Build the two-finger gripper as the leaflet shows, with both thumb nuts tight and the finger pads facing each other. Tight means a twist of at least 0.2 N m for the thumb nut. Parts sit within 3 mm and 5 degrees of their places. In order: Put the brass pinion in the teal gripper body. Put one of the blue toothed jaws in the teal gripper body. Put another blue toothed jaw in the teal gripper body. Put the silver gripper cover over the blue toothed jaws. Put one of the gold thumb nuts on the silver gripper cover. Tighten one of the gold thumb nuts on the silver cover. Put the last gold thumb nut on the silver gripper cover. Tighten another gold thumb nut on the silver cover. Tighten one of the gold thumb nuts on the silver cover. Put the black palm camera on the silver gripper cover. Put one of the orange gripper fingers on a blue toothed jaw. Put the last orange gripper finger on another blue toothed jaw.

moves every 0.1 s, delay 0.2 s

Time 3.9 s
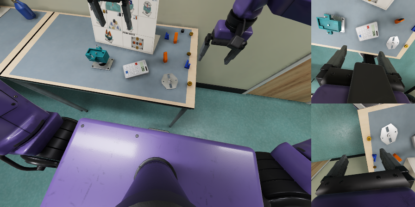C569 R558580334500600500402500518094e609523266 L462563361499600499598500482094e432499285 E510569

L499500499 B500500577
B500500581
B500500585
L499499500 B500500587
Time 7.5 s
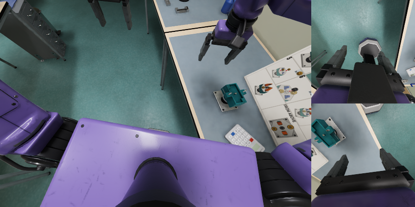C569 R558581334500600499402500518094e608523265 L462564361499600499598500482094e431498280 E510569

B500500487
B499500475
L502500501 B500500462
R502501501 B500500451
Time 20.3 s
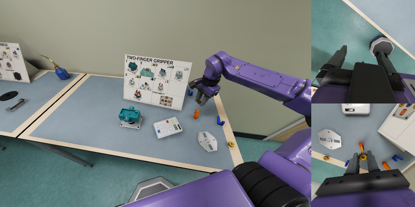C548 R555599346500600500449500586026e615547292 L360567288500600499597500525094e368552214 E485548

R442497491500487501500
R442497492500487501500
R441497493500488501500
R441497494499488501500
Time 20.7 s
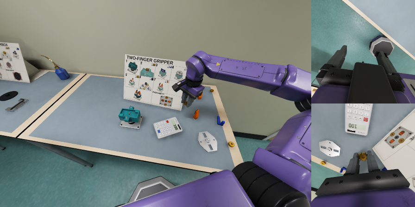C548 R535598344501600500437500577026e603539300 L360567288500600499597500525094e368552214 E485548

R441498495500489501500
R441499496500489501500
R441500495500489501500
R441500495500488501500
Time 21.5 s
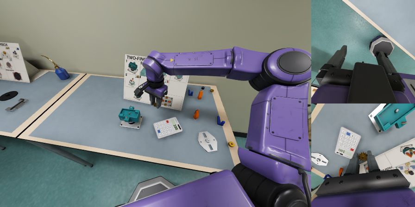C548 R495596341501600500418501558026e571532314 L360567288500600499597500525094e368552214 E485548

R443510498500490501500
R444512498500490501500
R451512498500492501500
R462509498500494502500
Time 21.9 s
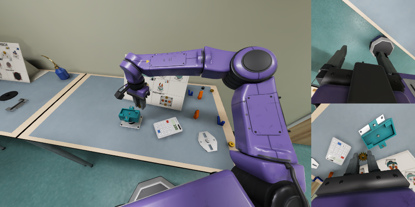C548 R476599340501600499412501547026e552534317 L360567288500600499597500525094e368552214 E485548

R478506498
R490503499
hold
hold
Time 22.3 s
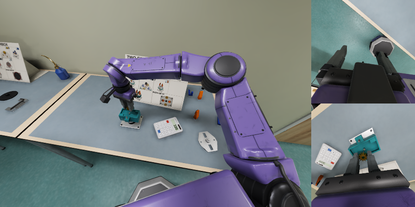C548 R464602339500600499409500541026e544537317 L360567288500600499597500525094e368552214 E485548

hold
R500503500
R500505500
R501510501
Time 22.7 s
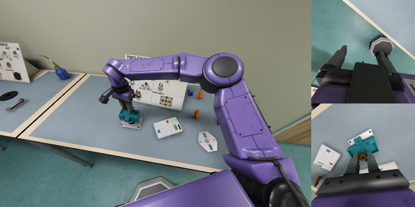C548 R463602339499600499409500541026e543537317 L360567288500600499597500525094e368552214 E485548

R501512501
R501515500
R501515500
R500513500
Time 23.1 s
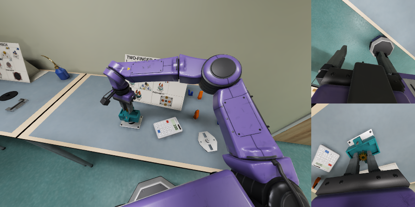C548 R464606339499600499409500541026e543539318 L360567288500600499597500525094e368552214 E485548

R500510500
hold
hold
hold
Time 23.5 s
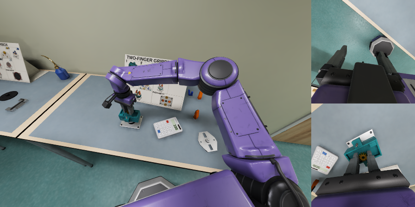C548 R464610339499600499409500541026e543540319 L360567288500600499597500525094e368552214 E485548

hold
R501501500
R501502500
R501503500
R501504500
R501505500
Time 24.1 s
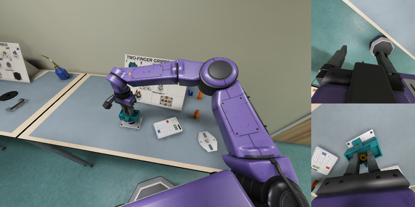C548 R464610339499600499409500541026e543541319 L360567288500600499597500525094e368552214 E485548

R501506500
R501506501500500499500
R501504501
R501504501
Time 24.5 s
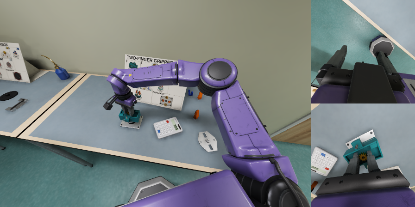C548 R464612339499600499409499541026e544541319 L360567288500600499597500525094e368552214 E485548

hold
hold
hold
R501502501500500500514
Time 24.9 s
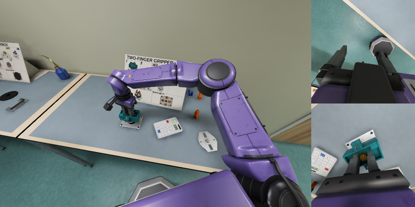C548 R464613339499600499409500541026e543542320 L360567288500600499597500525094e368552214 E485548

R501502501500500500507
R501501500
hold
hold
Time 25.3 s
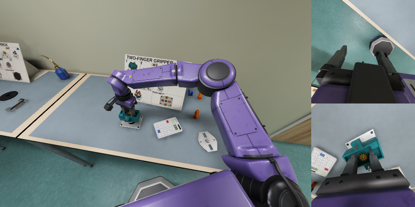C548 R464613339499600499409500541033e543542320 L360567288500600499597500525094e368552214 E485548

hold
R500496500
R500491500
R500484500
R500480500
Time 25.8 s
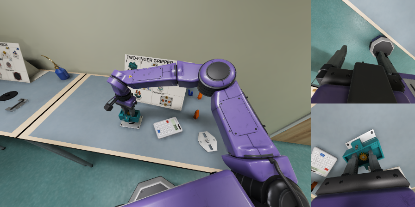C548 R464613339499600499409500541033e543541319 L360567288500600499597500525094e368552214 E485548

R501477501500502500500
R503478501500504500500e502486497
R504481500500505500500
R505485500500505500500
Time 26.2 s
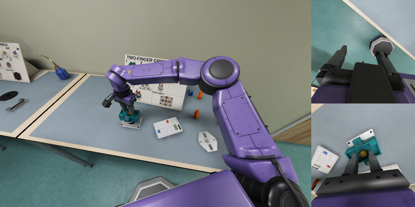C548 R464606339499600499409500542033e544538318 L360567288500600499597500525094e368552214 E485548

R504492499
hold
hold
hold
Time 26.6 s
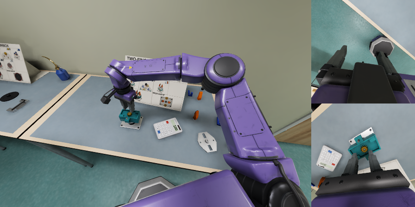C548 R465603339499600499412500547033e545537318 L360569288500600499597500525094e368553214 E485548

R509499500500504500500
R520498500500508500503
R536497500500513500500
R548497500500516500497
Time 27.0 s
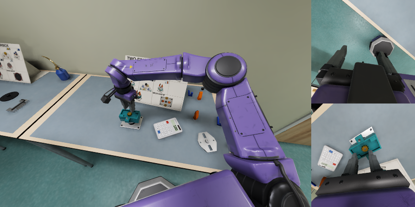C548 R468602339499600499413500550034e548536318 L360569288500600499597500525094e368553214 E485548

R555498500500518500500
R558498500500519499495
R558499499500519499500
R558499499500519499500
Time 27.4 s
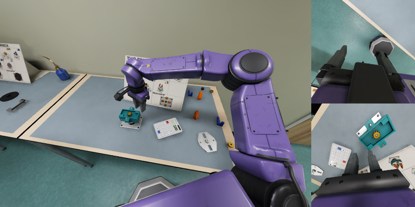C548 R485602339499600500425499566030e565534317 L360569288500600499597500525094e368553214 E485548

R558500498499519500500
R558500497499519500500
R558500497499519499500
R558500498500519499500
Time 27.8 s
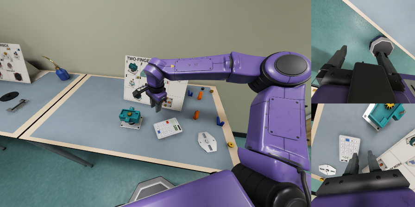C548 R505601338498600500442499582030e584535312 L360569288500600499597500525094e368553214 E485548

R557500498500518499500
R557501497500518499500
R557501497499517499500
R558502497499518499500
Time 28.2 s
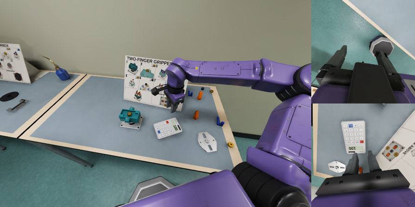C548 R522601338498600501459499591030e597538306 L360569288500600499597500525094e368553214 E485548

R557503497499517499500
R557505497500517499500
R556506497500516499500
R556506497500516499500
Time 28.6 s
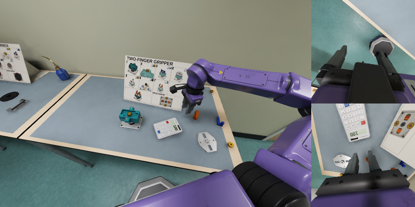C548 R544602336498600500481499598030e615548292 L360569288500600499597500525094e368553214 E485548

R555507496499516499500
R555509496499516499500
R555512496499516498500e513558471
R555513497499516498500
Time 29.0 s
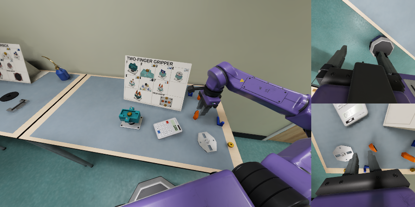C548 R563605335498600501500499600030e625566280 L360569288500600499597500525094e368553214 E485548

R555516497499516498500
R555519497500516499500
R553524496500516499500
R549529496500516499500
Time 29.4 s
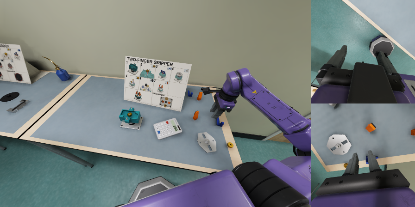C548 R581611334498600501519500598030e627585270 L360570288500600499597500525094e368554214 E485548

R540538497499514498500
R530544498499510498500
R517543499
R508535499500502499500
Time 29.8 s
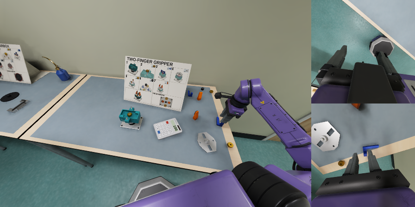C548 R595622333499600501535500594030e626594259 L360570288500600499597500525094e368554214 E485548

R502521500
hold
R500502500
hold
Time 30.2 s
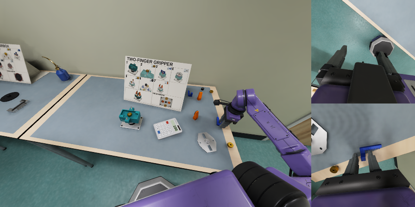C548 R597632332500600500537500593030e624597256 L360570288500600499597500525094e368554214 E485548

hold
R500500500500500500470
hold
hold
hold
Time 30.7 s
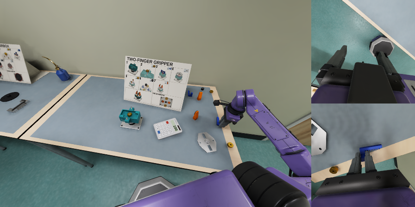C548 R597632332500600500537500593011e624598256 L360570288500600499597500525094e368554214 E485548

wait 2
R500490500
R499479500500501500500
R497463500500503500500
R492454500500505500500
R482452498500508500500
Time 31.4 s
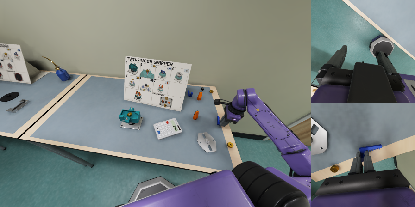C548 R597629332500600501537500593011e625597257 L360570288500600499597500525094e368554213 E485548

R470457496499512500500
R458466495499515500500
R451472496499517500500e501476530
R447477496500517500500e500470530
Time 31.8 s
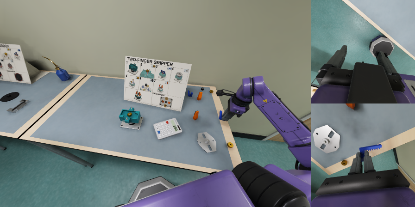C548 R590612332500600501547500588011e627587265 L360570288500600499597500525094e368554214 E485548

R446481496500518501500
R445483497501518501500
R445486497500518501500
R444490499500518501500e487448529
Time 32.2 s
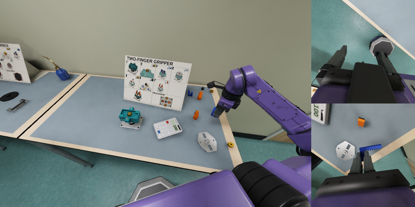C548 R572603330501600500564499577011e626575276 L360569288500600499597500525094e368553214 E485548

R443494500500518502500
R443496501501517502500
R443496502501517502500
R443497503500517502500
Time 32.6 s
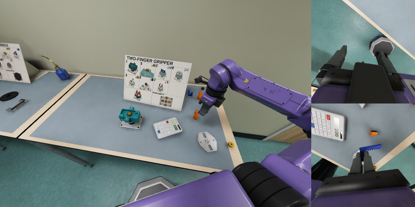C548 R553598330502600500579499561011e620555287 L360568288500600499597500525094e368552214 E485548

R443498504500517502500
R443498504500517502500
R443498504501516502500
R443498505501516501500
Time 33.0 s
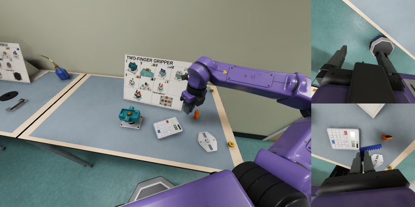C548 R534597331501600500590499544011e608542298 L360567288500600499597500525094e368552214 E485548

R442498506500515501500
R442499507500515501500
R441500507500514502500e451493527
R442500506501514502500
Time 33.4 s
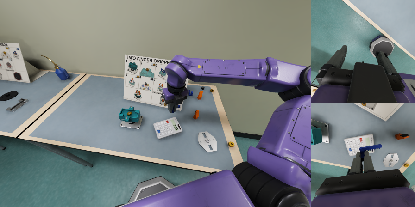C548 R514596333502600500596498527011e591535308 L360567288500600499597500525094e368552214 E485548

R442500505501514502500
R443500506501513501500
R442500506500513501500
R442501507500512501500
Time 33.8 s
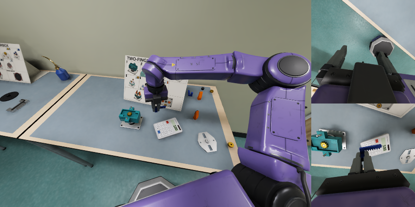C548 R494598335501600500600499510011e573535315 L360569288500600499597500525094e368553214 E485548

R441503507501511501500
R441503509501510501500
R442505510501510501500
R446512510501509501500
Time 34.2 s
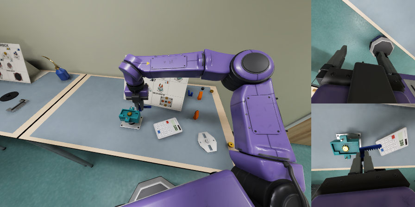C548 R474598337501600500600499496011e553536318 L360569288500600499597500525094e368553214 E485548

R453519509501508501500
R469526506
R486526504
R497519502
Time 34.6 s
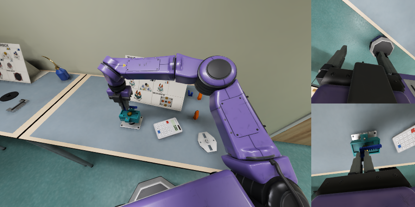C548 R456602340502600500599498486011e535541317 L360569288500600499597500525094e368553214 E485548

hold
hold
hold
hold
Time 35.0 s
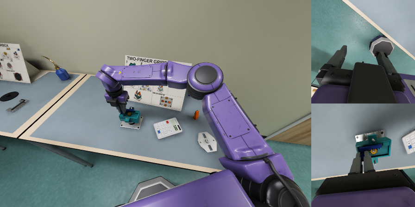C548 R454608340501600500599500485011e535544318 L360569288500600499597500525094e368553214 E485548

R501501501
R501502501500501500500
R501503501
R501504500
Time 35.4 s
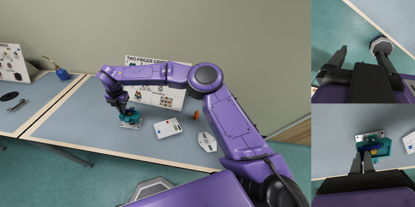C548 R454608341501600501599500485011e535544318 L360569288500600499597500525094e368553214 E485548

R501504500
R501505500
R501505500
R501505500
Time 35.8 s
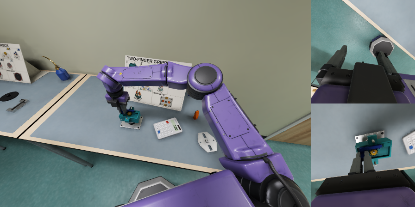C548 R454610341501600501599499484011e535544318 L360569288500600499597500525094e368553214 E485548

R501504500
R501503501
hold
hold
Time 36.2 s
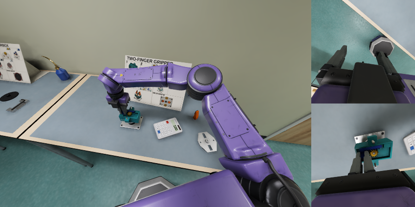C548 R454611341501600501599500484011e535545319 L360569288500600499597500525094e368553214 E485548

hold
R500502501500500500514
R500502501500500500511
hold
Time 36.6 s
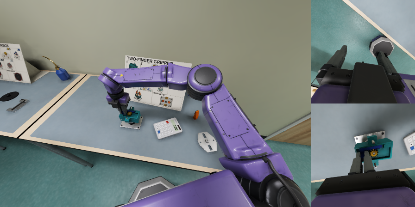C548 R454611341500600501599500484012e535545319 L360569288500600499597500525094e368553214 E485548

hold
R501499499
hold
hold
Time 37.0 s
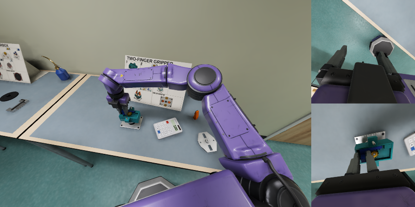C548 R454612341500600501599500484022e535545319 L360569288500600499597500525094e368553214 E485548

hold
R500496500
R500491500
R500484500
R501480500
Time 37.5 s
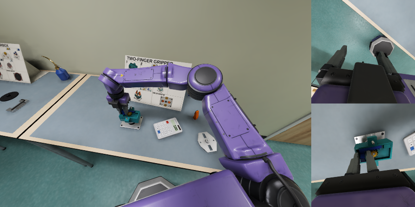C548 R455611341500600501599500484022e536545319 L360569288500600499597500525094e368553214 E485548

R502478499500501500500
R502479499500503500500
R503482499500504500500
R503486500500504500500
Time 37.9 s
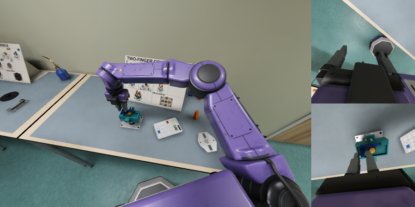C548 R455604341500600501598500483022e536541317 L360569288500600499597500525094e368553214 E485548

R503492500
hold
hold
hold
